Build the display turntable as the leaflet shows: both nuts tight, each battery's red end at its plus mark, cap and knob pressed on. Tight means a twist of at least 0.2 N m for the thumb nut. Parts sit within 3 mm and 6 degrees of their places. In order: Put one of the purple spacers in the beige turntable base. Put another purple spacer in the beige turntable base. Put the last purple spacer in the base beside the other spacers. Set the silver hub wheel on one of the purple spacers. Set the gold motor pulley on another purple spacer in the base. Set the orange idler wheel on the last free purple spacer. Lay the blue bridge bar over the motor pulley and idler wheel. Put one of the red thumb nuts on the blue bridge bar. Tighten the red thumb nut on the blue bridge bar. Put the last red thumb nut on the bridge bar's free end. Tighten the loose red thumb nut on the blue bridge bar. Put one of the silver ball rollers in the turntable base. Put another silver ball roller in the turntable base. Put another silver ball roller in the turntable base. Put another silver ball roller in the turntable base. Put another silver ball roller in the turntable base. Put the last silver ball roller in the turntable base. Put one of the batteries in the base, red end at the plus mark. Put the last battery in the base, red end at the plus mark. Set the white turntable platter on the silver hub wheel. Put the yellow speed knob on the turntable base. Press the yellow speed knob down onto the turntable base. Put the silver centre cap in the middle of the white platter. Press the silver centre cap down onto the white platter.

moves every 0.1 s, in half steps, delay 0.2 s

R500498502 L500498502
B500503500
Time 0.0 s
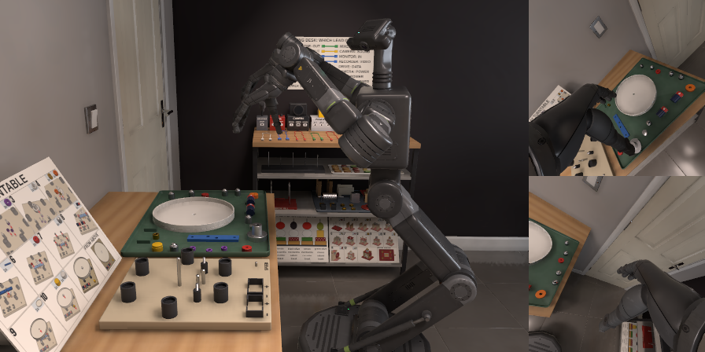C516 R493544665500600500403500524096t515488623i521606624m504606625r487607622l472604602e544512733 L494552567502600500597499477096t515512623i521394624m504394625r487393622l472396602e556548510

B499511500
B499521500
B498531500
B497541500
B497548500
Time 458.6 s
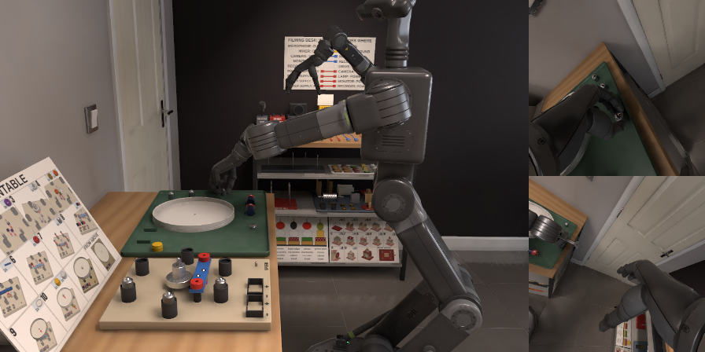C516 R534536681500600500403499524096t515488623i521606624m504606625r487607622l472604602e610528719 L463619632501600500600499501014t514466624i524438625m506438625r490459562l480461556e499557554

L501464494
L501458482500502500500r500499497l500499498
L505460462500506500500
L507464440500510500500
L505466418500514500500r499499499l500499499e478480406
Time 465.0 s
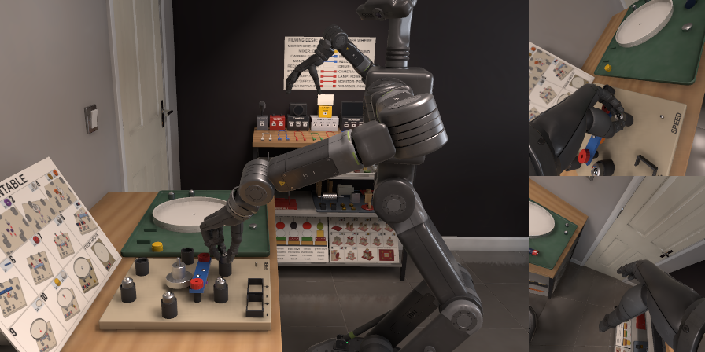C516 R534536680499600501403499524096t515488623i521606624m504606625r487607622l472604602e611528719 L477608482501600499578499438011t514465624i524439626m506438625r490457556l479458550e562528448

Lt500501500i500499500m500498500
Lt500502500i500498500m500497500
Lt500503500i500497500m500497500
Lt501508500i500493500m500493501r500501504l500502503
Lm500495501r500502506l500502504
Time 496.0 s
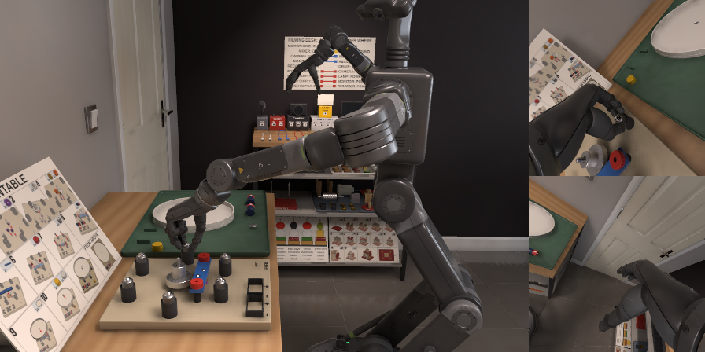C516 R534536680499600500403499524096t515488623i521606624m504606625r487607622l472604602e611528719 L453608496495600503593506464016t516471624i524441625m506438625r489456555l479458550e543533453

Lt499504500r500501505l500502507
Lt499500500r500501506
Lt500498500l500501504
Lr501501504l500500502
Lt500499500
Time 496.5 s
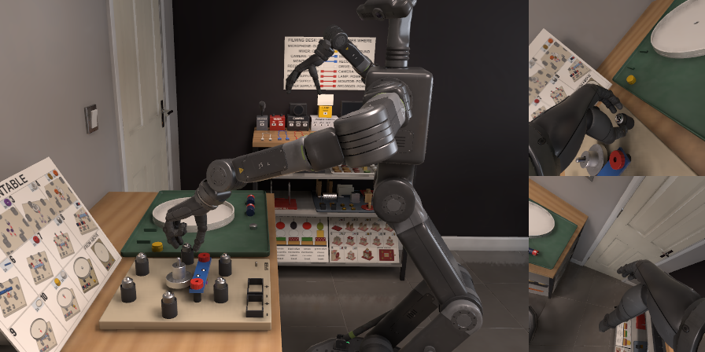C516 R534536680499600500403499524096t515488623i521606624m504606625r487607622l472604602e611528719 L453608496495600503593506464031t515477624i524431625m506430626r489459563l479461558e543533453

Ll500500501
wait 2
L500494500t500505500i500495500m500495500
L500488500
L500476500
L501470504
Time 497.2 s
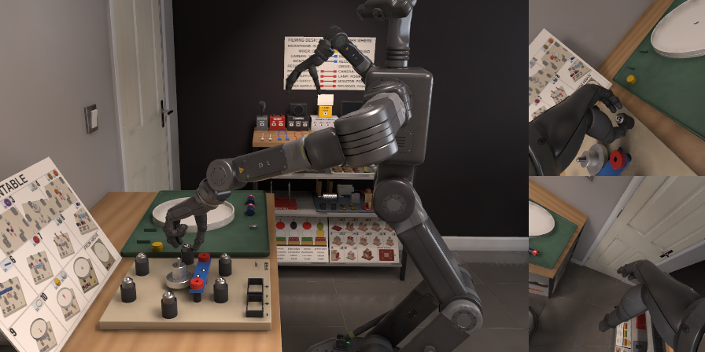C516 R534536680500600500403499524096t515488623i521606624m504606625r487607622l472604602e611528719 L453607496495600502593506464037t515479624i524427625m506427626r490459565l479461559e543533453

L504470520500498498500
L507474537499492494500
L516480564499486492500
L522486583497484493500
L527492593497484494500e461502518
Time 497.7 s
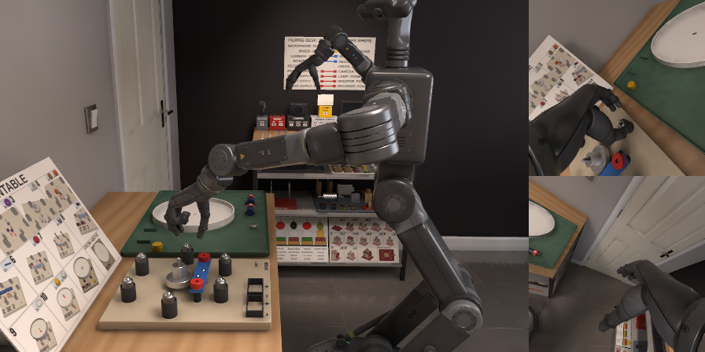C516 R534536680499600501403499524096t515488623i521606624m504606625r487607622l472604602e611528719 L455600503498600502595503469040t515480624i524426625m506425626r490459565l479461559e542533453

L532496596499484494500
L536500595499486496500
L538506597500488498500
L538506595500490500500e443514535
L538508593500490500500
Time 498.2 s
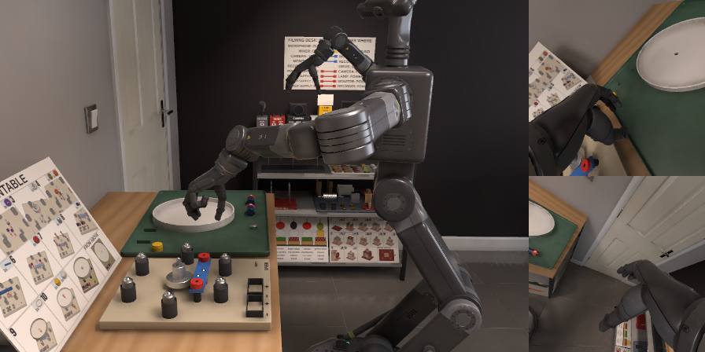C516 R534536680500600500403499524096t515488623i521606624m504606625r487607622l472604602e612527719 L464600527501600500598499482040t515480624i524426625m506425626r490459565l479461559e531535459

L536508595500490500500
L539508599500490498500
L537508599500490498500e426524573
L537510601500490500500
L534508597500490500500
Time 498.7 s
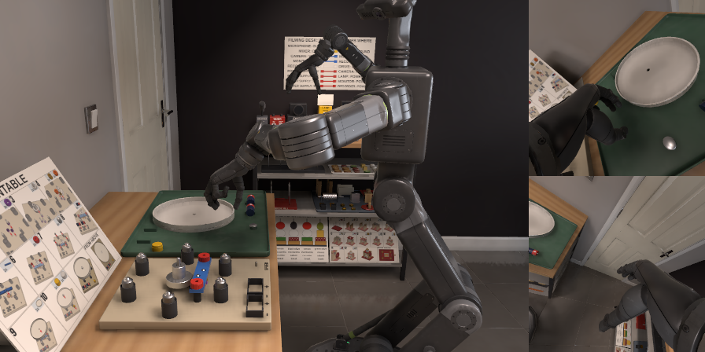C516 R534536680499600500403499524096t515488623i521606624m504606625r487607622l472604602e611527719 L474602552502600500600499491040t515480624i524426625m506425626r490459565l479461559e514541473

L534506595500490500500e439528597
L534504597500490500500
L536508597500492500500
L531512578500494500500
L522516555500494500500e482518568
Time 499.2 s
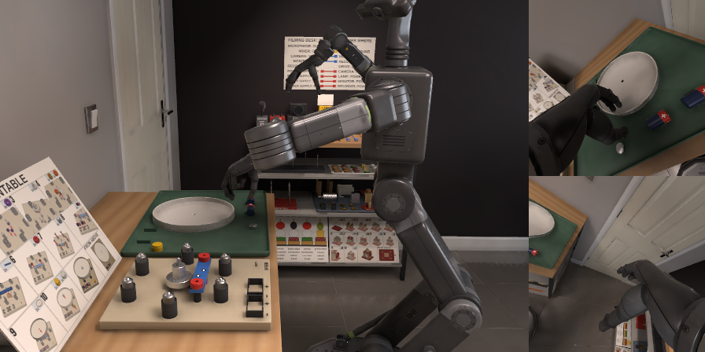C516 R534536681500600500403499524096t515488623i521606624m504606625r487607622l472604602e611527719 L483604578501600500600499500040t515480624i524426625m506425626r490459565l479461559e499549499

L514520532
L509522517
L505524507
L503520504
L500516502
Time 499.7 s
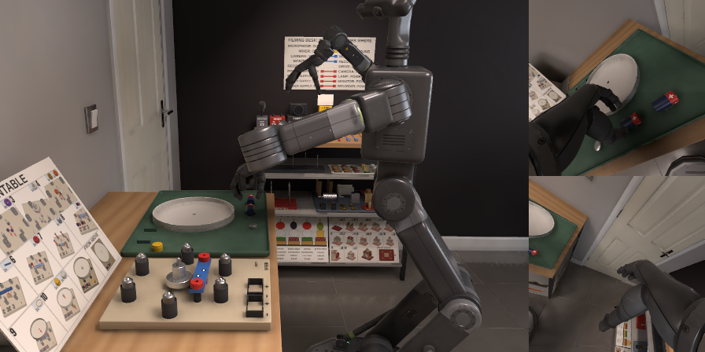C516 R534536681500600500403499524096t515488623i521606624m504606625r487607622l472604602e611527719 L487609587501600500600499502040t515480624i524426625m506425626r490459565l479461559e497553510

L500508500
hold
hold
L500500498
hold
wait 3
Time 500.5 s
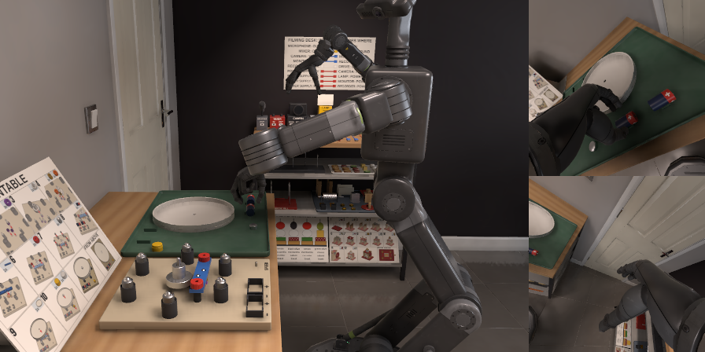C516 R534536681500600500403499524096t515488623i521606624m504606625r487607622l472604602e611527719 L487612588501600500600499502040t515480624i524426625m506425626r490459565l479461559e497555511

L502498498
L501498496
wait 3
L499502496
L501504496
L501510496
L502514498
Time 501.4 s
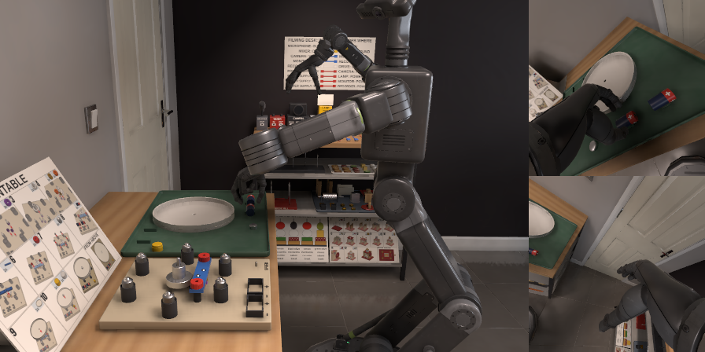C516 R534536681500600500403499524096t515488623i521606624m504606625r487607622l472604602e611527719 L487612587501600500600499502040t515480624i524426625m506425626r490459565l479461559e497555510

L499518496
L500520498
L500518498
L500516500
L498510500
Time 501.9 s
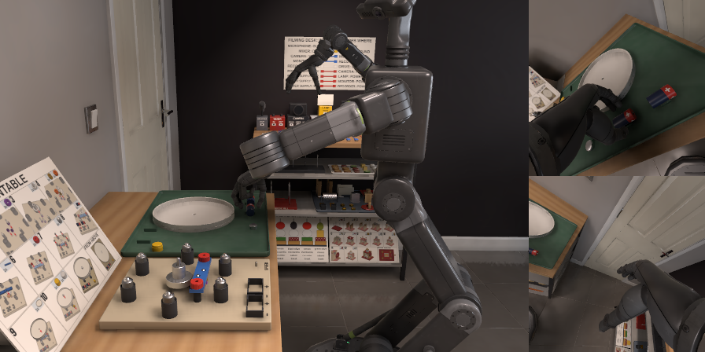C516 R534536681500600500403499524096t515488623i521606624m504606625r487607622l472604602e611527719 L487616587501600500600499502040t515480624i524426625m506425626r490459565l479461559e498557510

L500506498
L500502498
hold
hold
hold
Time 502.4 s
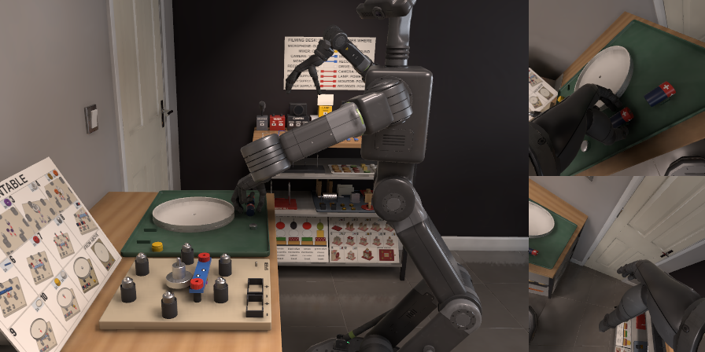C516 R534536681500600500403499524096t515488623i521606624m504606625r487607622l472604602e611527719 L487619587501600500600499502040t515480624i524426625m506425626r490459565l479461559e498558510

Lt500494500i500505500m500506499
L502500500
Lt500495500i500505500m500505500
Lt500496500i500505500m500504500
Lt500496500i500505500m500504500
Lt500496500i500501500m501500500
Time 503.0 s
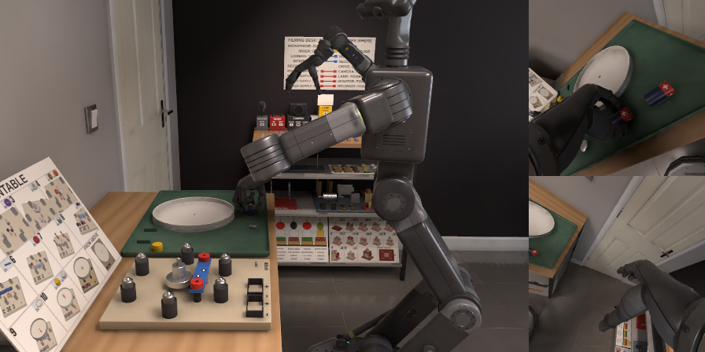C516 R534536681500600500403499524096t515488623i521606624m504606625r487607622l472604602e611527719 L487619587501600500600499502027t515474624i524432625m506432625r490459565l479461559e498559511

Lt500496499i499502499m500502499
Lt500494498i499503499m500503499r500500499l500500498
Lt500494498i499505499m500505499r500500497
Lt500494499l500500497
Lt501494499i500505499m500505499r500500497
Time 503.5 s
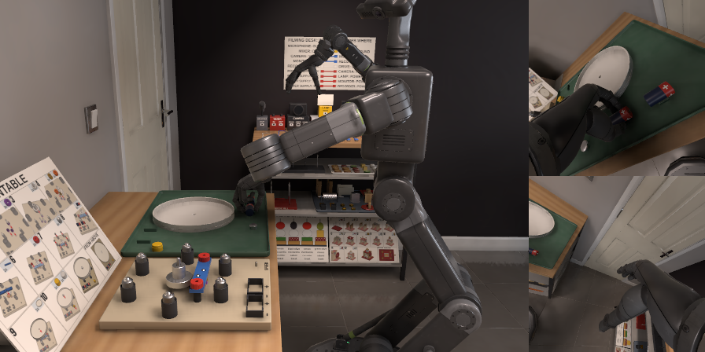C516 R534536681500600500403499524096t515488623i521606624m504606625r487607622l472604602e611527719 L487619587501600500600499502022t515470624i524433625m506433625r490459564l479461558e498558511

Lt501492499l500499498
Lt501491498i499506499m500506499r499499498l500499498
Lt501489497i499507498m499506498r499499498
L502498498t501488496i499508498m499508497r500499498l500500498
L502496498t502487496i499508498r500499498
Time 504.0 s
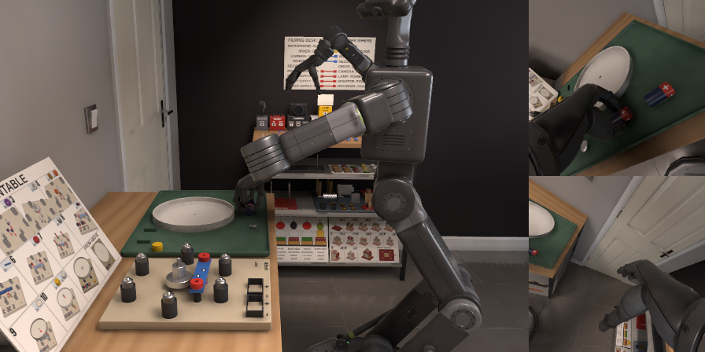C516 R534536681500600500403499524096t515488623i521606624m504606625r487607622l472604602e611527719 L487618587501600500600499502020t515470624i524435625m506434625r490459560l478460555e498558511

L502490498e494490501
L502484498t502485496i499509498m500510497r500499498l500499499
L502480500t502484495i499510497l500499499
L500478498
L498476498
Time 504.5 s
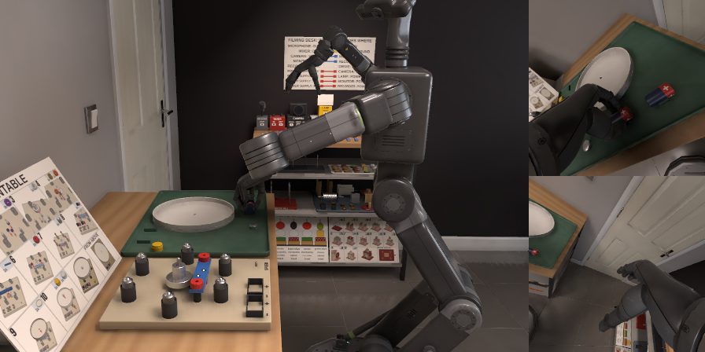C516 R534536681500600500403500524096t515488623i521606624m504606625r487607622l472604602e611527719 L488616587501600500600499502019t515470624i524435625m506436625r490457558l478459553e497557511

L497474496t502482494r500500498l500499499
L500470498
L502474498
L502482498
L502490498
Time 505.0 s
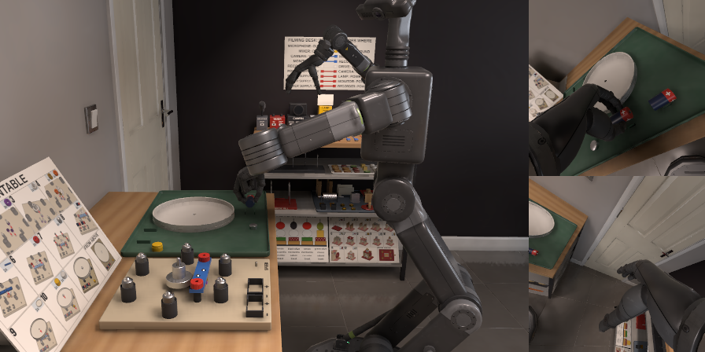C516 R534536681500600500403499524096t515488623i521606624m504606625r487607622l472604602e611527719 L487610587501600500600499502019t515470624i524436625m506436625r490457556l478458551e497554510

hold
hold
hold
L501498486
L502498469
L503498440e514486443
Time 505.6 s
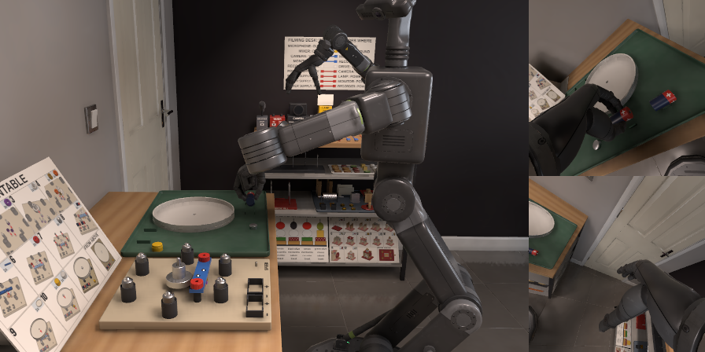C516 R534536681500600500403499524096t515488623i521606624m504606625r487607622l472604602e611527719 L488609587501600500600499502019t515470624i524436625m506436625r490457556l478458551e497554510

L503498418
L502496404
L502496400
L504496400e554470398
L503496398
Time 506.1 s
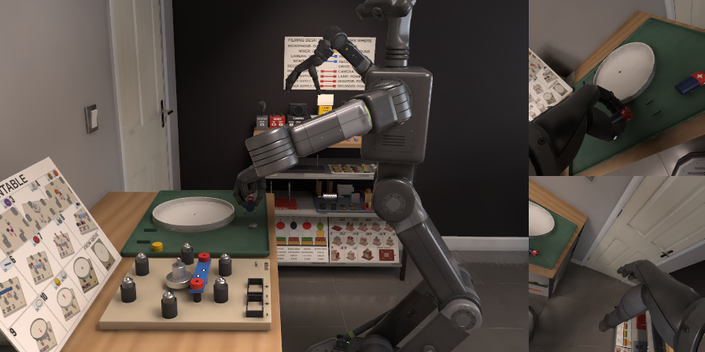C516 R534536680499600500403499524096t515488623i521606624m504606625r487607622l472604602e611527719 L488608566501600501600499502019t515470624i524436625m506436625r490457556l478458551e504550489

L501496396
L497500397
L498500403
L502498412
L502496433
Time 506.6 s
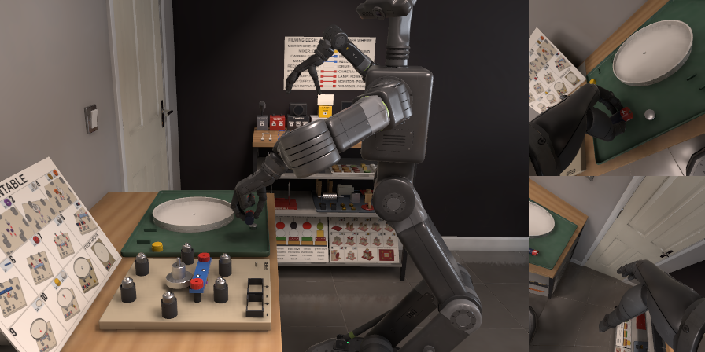C516 R534536680499600500403499524096t515488623i521606624m504606625r487607622l472604602e612527719 L488608540501600500600499502019t515470624i524436625m506436625r490457556l478458551e524541464

L500496455
L498498480
L499500494
Lt503483495m499509496
hold
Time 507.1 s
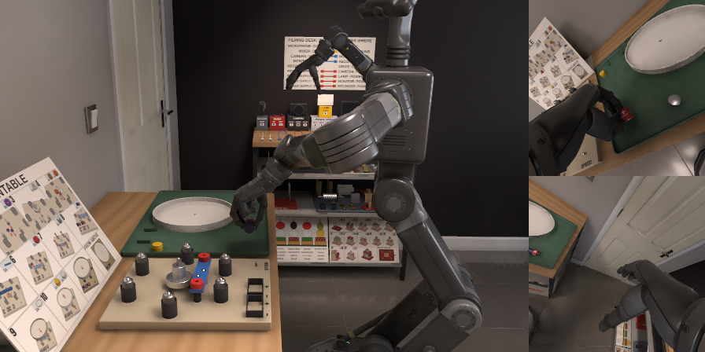C516 R534536680499600500403499524096t515488623i521606624m504606625r487607622l472604602e611527719 L489608530501600500600499502019t515470624i524436625m506436625r490457556l478458551e535537457

hold
hold
hold
L498500502
hold
hold
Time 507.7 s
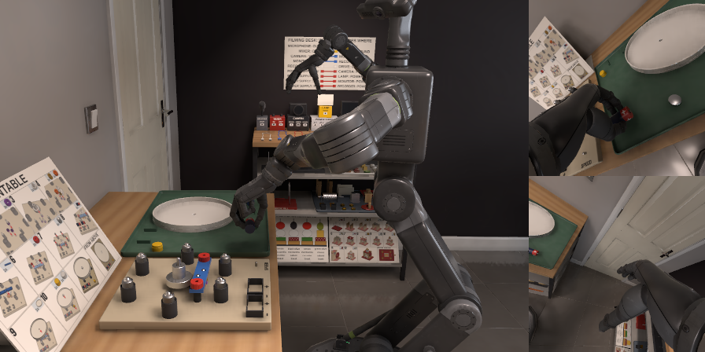C516 R534536680499600500403499524096t515488623i521606624m504606625r487607622l472604602e611527719 L489608530501600500600499502019t516470624i524436625m506436625r490457556l478458551e534537457

L498498500
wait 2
L499498484
L500498465
L503498438t501482495m500508497
L505496418502502500500
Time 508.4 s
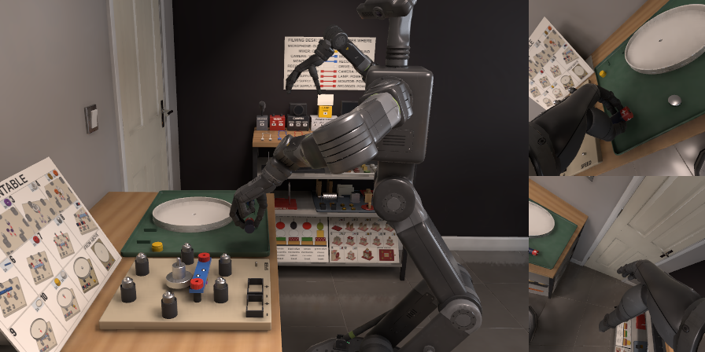C516 R534536680500600500403499524096t515488623i521606624m504606625r487607622l472604602e611527719 L489608528501600500600499502019t516470624i524436625m506436625r490457556l478458551e538536455

L506494403
L505492397e603466475
L507492397
L508494399
L507496397
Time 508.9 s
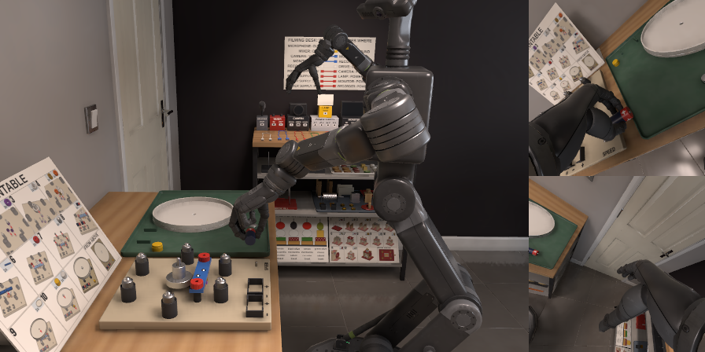C516 R535536680500600500403499524096t515488623i521606624m504606625r487607622l472604602e611528719 L490607505501600501600499502019t516470624i524436625m506436625r490457556l478458551e562527448

L505498397e563472500
Re502496500 L506500401
L505502407e536470506
L506508413
L501500418498500500500
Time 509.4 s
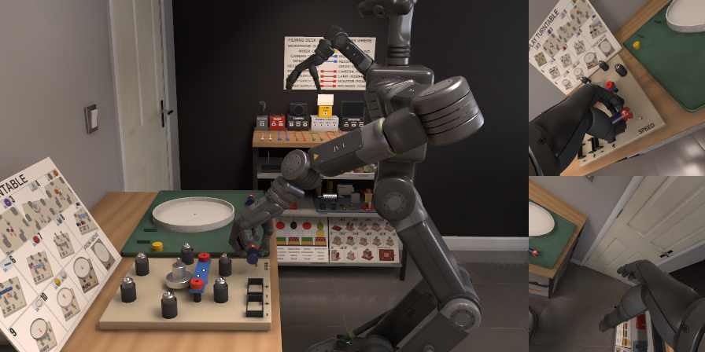C516 R534536680499600500403499524096t515488623i521606624m504606625r487607622l472604602e611527719 L492607479501600501600499501019t516470624i524436625m506436625r490457556l478458551e578519448

L499500419
L501500416e487460506
L502500422e479462508
L502502433e489480504
L499504451
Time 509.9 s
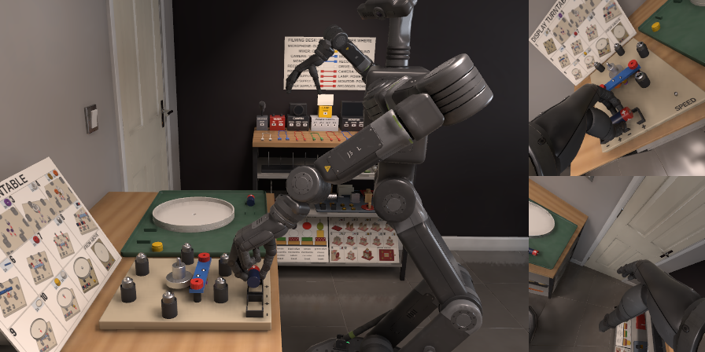C516 R534536680499600500403499524096t515488623i521606624m504606625r487607622l472604602e611527719 L493607457501600501600499501019t516470624i524436625m506436625r490457556l478458551e576509450

L498504466
L498504480t500482494i498510497
L498502490
hold
hold
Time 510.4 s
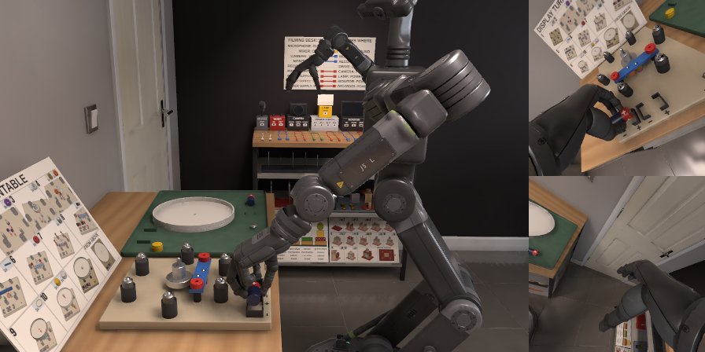C516 R534536680499600501403499524096t515488623i521606624m504606625r487607622l472604602e611527719 L493609446501600501600499501019t515470624i524436625m506436625r490457556l478458551e577511449

hold
hold
hold
L500496502
hold
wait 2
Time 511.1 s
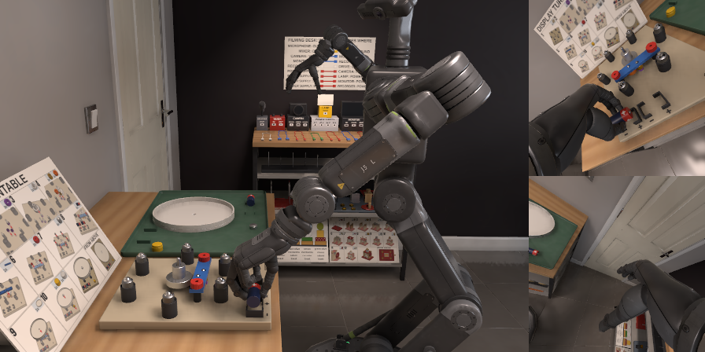C516 R534536680499600501403499524096t515488623i521606624m504606625r487607622l472604602e611527719 L494609446501600501600499501019t515470624i524436625m506436625r490457556l478458551e577511449

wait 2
L499500504
L501500506
hold
L500498502
L500500502
hold
L498500502
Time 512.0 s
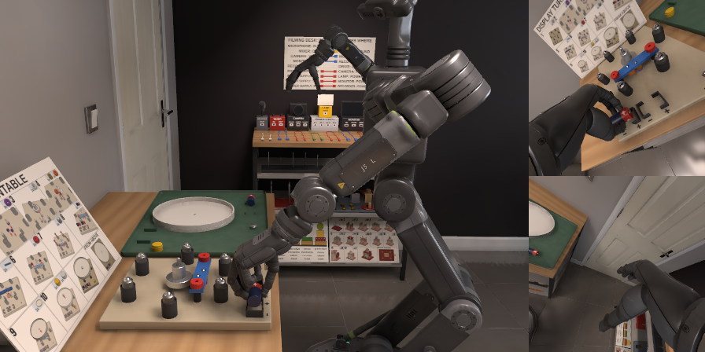C516 R534536680499600501403499524096t515488623i521606624m504606625r487607622l472604602e611527719 L494609446501600501600499501019t515470624i524436625m506436625r490457556l478458551e577511449

hold
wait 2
L498500502t502482494m500508497
L498502502
L498502502
L498502502
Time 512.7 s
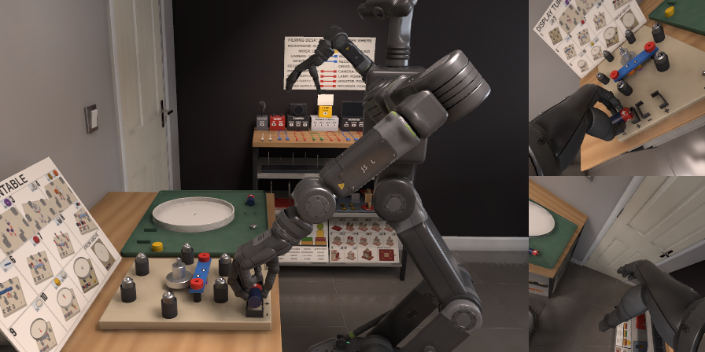C516 R534536680499600501403499524096t515488623i521606624m504606625r487607622l472604602e611527719 L494610447501600501600499501019t515470624i524436625m507436625r490457556l478458551e576511449

L498504502
L498504502
L498504502
L498504502
L498504502
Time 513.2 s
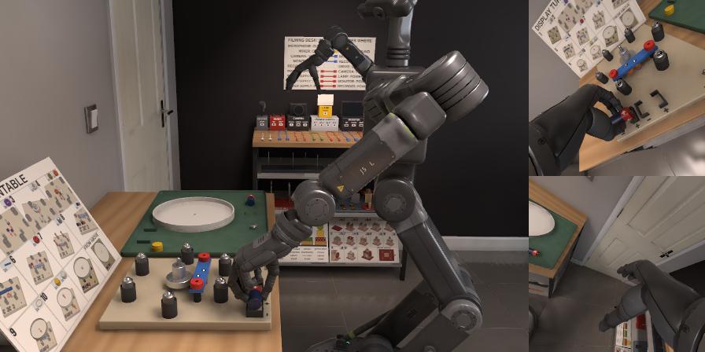C516 R534536680499600501403499524096t515488623i521606624m504606625r487607622l472604602e611527719 L494611447501600501600499501019t515470624i524436625m507436625r490457556l478458551e575511449

L498502500
L498500500
hold
L498498502
hold
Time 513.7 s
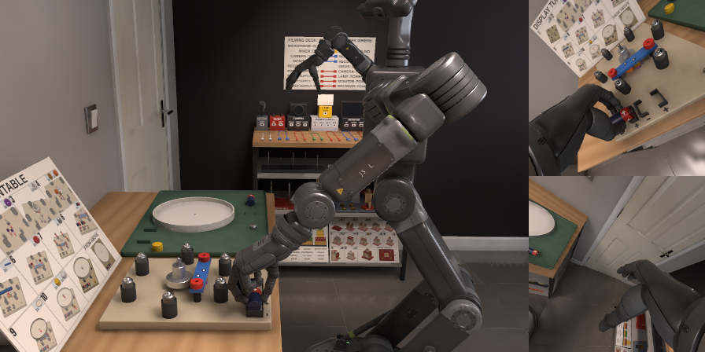C516 R534536680499600501403499524096t515488623i521606624m504606625r487607622l472604602e611527719 L494612447501600501600499501019t515470624i524436625m507436625r490457556l478458551e575512449

hold
L498500502t501491498i499505499m500504499
L498502500t499500500i500501500m500501500
Lt500501500i500499500m500499500
Lt500501500i500498500m500498500
Lt500501500i500497500m500497500
Lt500502500i500497500m500496501
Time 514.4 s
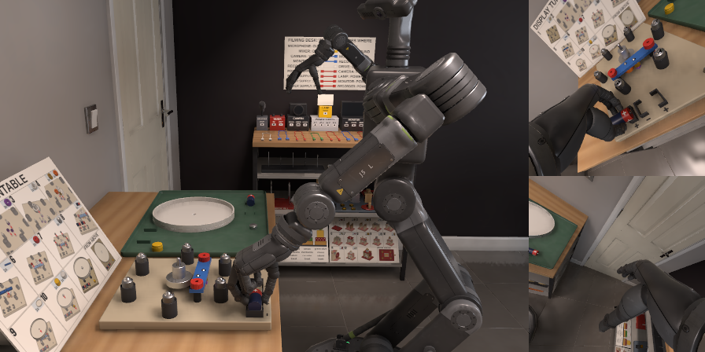C516 R535536680499600500403499524096t515488623i521606624m504606625r487607622l472604602e611527719 L494612447501600501600499501022t515472625i524435625m507436625r490457556l478458551e575512449

Lt500507500i500493500m500490501r500500503l501502502
L498498502m500488501r500501504l500501503
L496496503m500493500r500502507l501502505
L496490503m500499500l500501503
L498484502m500502500r500499503
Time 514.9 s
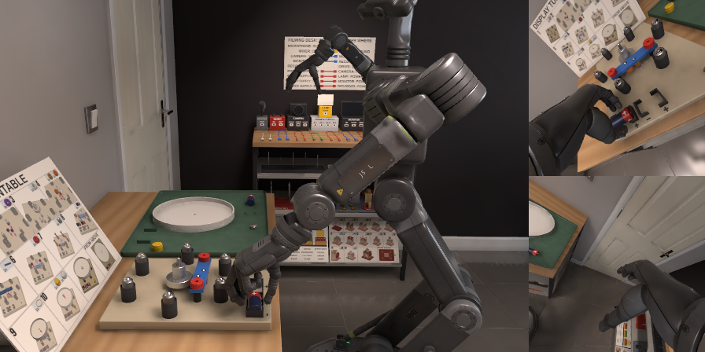C516 R534536680499600501403499524096t515488623i521606624m504606625r487607622l472604602e611527719 L494612446501600501600499501038t515479625i524427625m507424625r490459560l478460555e575512449

L500478502r500500502l500500502
L501476504r500500502
L501474504r500501502
L498480502l501501502
L496486503
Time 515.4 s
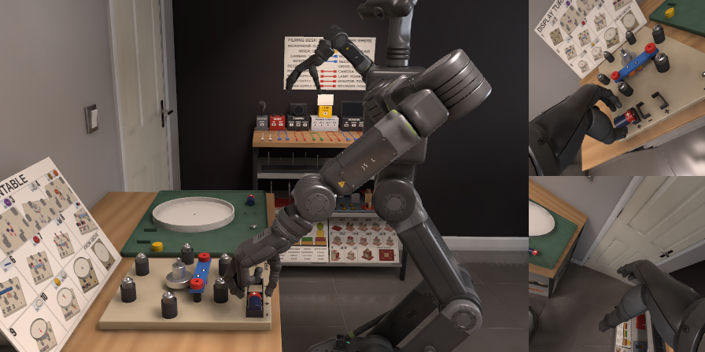C516 R535536680499600501403499524096t515488623i521606624m504606625r487607622l472604602e611527719 L494607447501600500600499501038t515479625i524427625m507426625r490459565l478460558e578510450

hold
L498496500
hold
hold
hold
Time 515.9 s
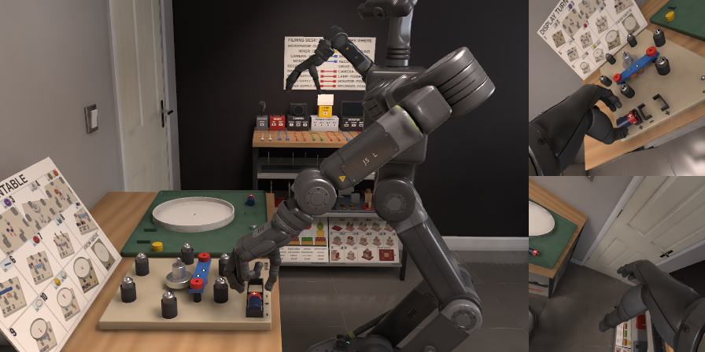C516 R534536680499600501403499524096t515488623i521606624m504606625r487607622l472604602e611527719 L494605447501600501600499501038t515479625i524427625m507426625r490459566l479461559e579510450

L499498516t500501500i500499500m500499500
L496494533
L494492556e489482504
L491490573
L490488589
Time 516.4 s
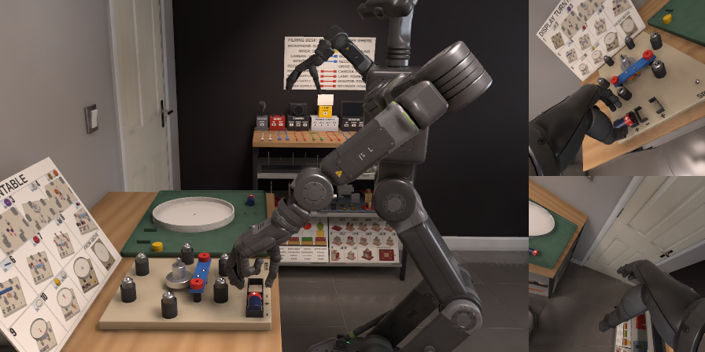C516 R534536680499600501403499524096t515488623i521606624m504606625r487607622l472604602e611527719 L494605452501600500600499501039t515480625i524426625m507425625r490459566l479461559e577506450

L492488601
L494490609
L495492615
L493494613
L491494614
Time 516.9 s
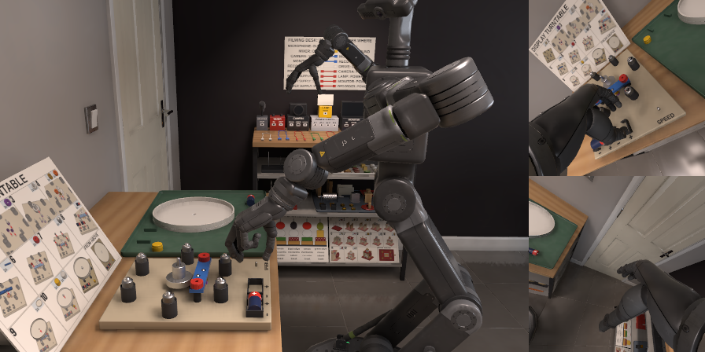C516 R535536680499600501403499524096t515488623i521606624m504606625r487607622l472604602e611527719 L492602478501600500600499502040t515480625i524426625m507425625r490459566l479461559e577515448

L490498612
L488500612
L488502612
L489502614
L491500614
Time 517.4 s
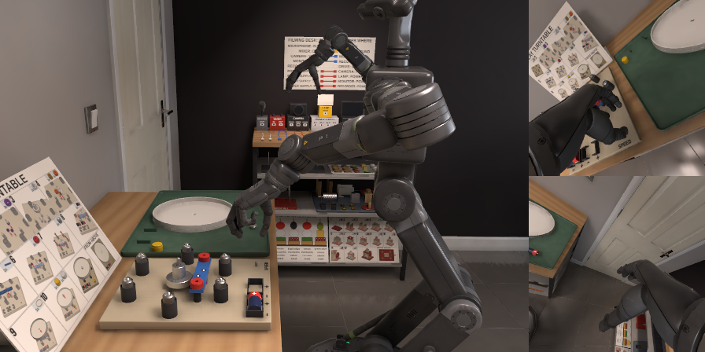C516 R534536680499600500403499524096t515488623i521606624m504606625r487607622l472604602e611527719 L490602507501600500600499502040t515480625i524426625m507425625r490459566l479461559e559526448

L490500612
L491502614
L495508613e381554571
L497508613
L497506615
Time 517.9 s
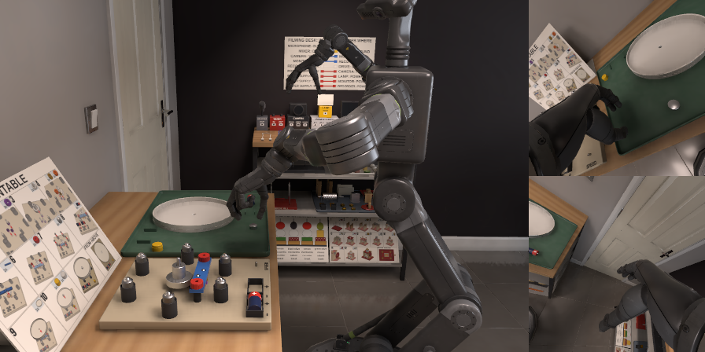C516 R534536680499600501403499524096t515488623i521606624m504606625r487607622l472604602e611527719 L488603537501600501600499502040t515480625i524426625m507425625r490459566l479461559e529540460

L499504612
L498504608e416532607
L497506606e425520612
L495508607500498500500
L495510607
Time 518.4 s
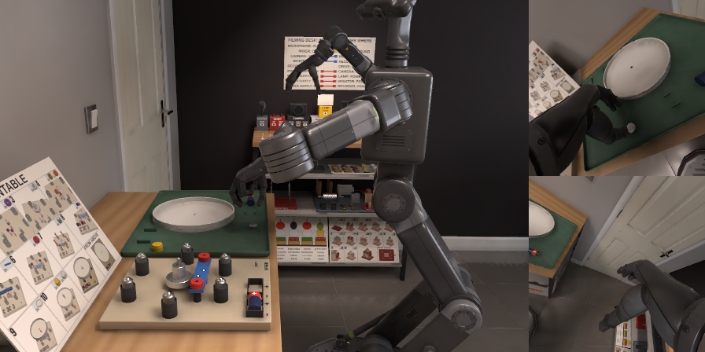C516 R534536681500600500403499524096t515488623i521606624m504606625r487607622l472604602e611528719 L488604566501600500600499502040t515480625i524426625m507425625r490459566l479461559e505550487

L495508605e462520611
L497506604
L497506606
L500508600
L500508587e494508591
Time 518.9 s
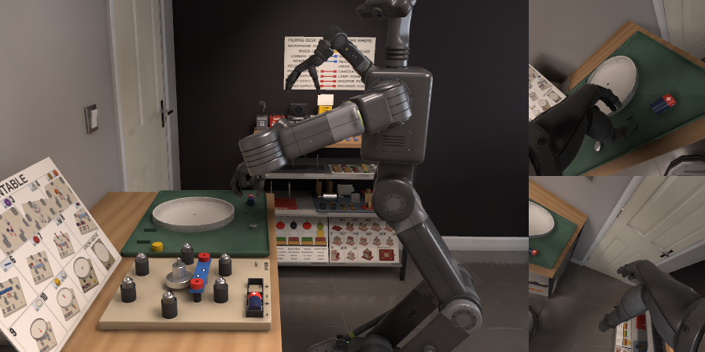C516 R534536681500600500403499524096t515488623i521606624m504606625r487607622l472604602e611528719 L487607594502600500600498503040t515480625i524426625m507425625r490459566l479461559e496556517

L502512565
L502516542
L500516522
L500510510
L501506504
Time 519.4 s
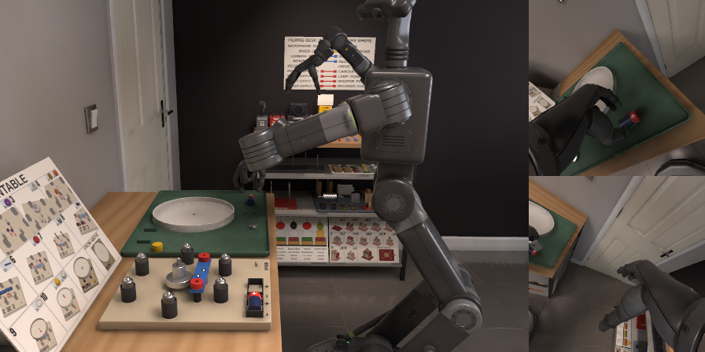C516 R534536681500600500403499524096t515488623i521606624m504606625r487607622l472604602e610528719 L487611610501600500600499503040t515480625i524426625m507425625r490459566l479461559e496559533

L500502500
hold
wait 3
L501498496
L501498494
hold
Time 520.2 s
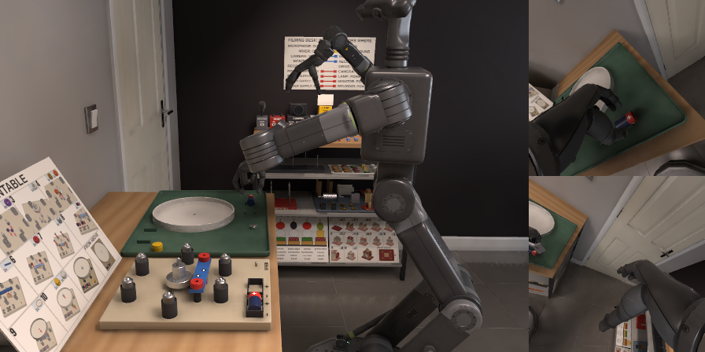C516 R534536681500600500403499524096t515488623i521606624m504606625r487607622l472604602e610528719 L487611611501600500600499502040t515480625i524426625m507425625r490459566l479461559e496560533

hold
hold
L500502498
L501506496
L501510496
L499514494
